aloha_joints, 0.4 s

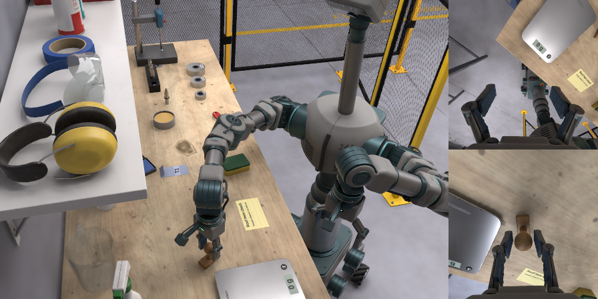R joints 120 4 -105 39 -68 96 -139, 671 -78 56, 0 0 -100, -13 -99 0, 40. L joints 134 32 -89 72 -68 116 -135, 543 209 219, 0 0 -100, 0 -100 0, 96. Torso joints 203. Camera 1238 383 1025, -62 -46 -64, -61 79 2
[2.334, 0.557, -1.545, 1.255, -1.188, 2.017, -2.349, 1.00, 2.094, 0.078, -1.829, 0.686, -1.187, 1.682, -2.423, 0.42, 0.203]

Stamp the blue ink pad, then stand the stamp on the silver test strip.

[2.334, 0.556, -1.545, 1.254, -1.188, 2.017, -2.349, 1.00, 2.096, 0.087, -1.826, 0.699, -1.186, 1.676, -2.419, 0.35, 0.203]
